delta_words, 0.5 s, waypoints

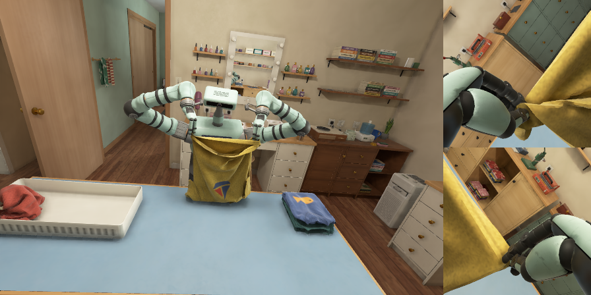R -98 317 838, 4 100 -9, 32 -9 -94, 0, tips 11 45 100, 19 43 105, 3 39 103. L 192 320 861, -2 100 -9, 16 10 98, 0, tips 15 -41 101, 19 -50 106, 4 -44 104. Base. Camera 1514, 5 41 91, 99 -11 0

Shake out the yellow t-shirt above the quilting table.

R right 0 tipaway 0t507526480i497475484m502491494 L right 0 tipaway 0t503473481i497528485m500510494 B501500500
